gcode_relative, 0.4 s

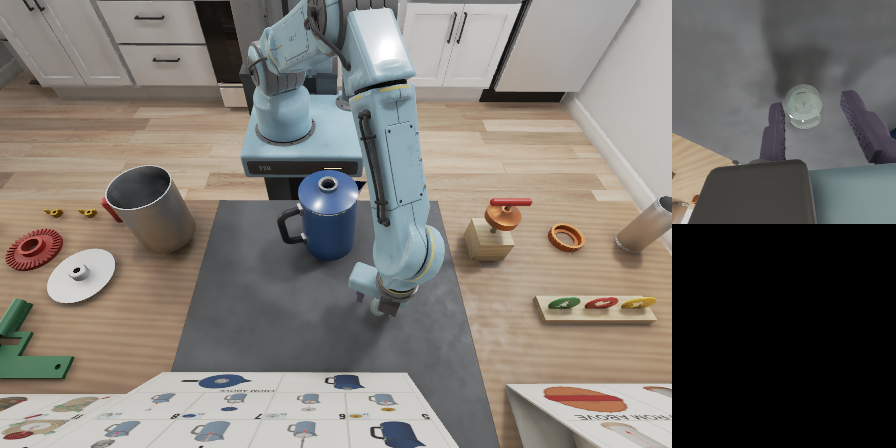R 583 239 27, 0 -1 -100, -39 -92 1, 50. Camera 844 136 615, -61 1 -79, 0 100 1

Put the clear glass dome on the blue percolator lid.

G91 G1 X0.0 Y0.0 Z0.0 A0.0 B0.0 C0.0 S10.3
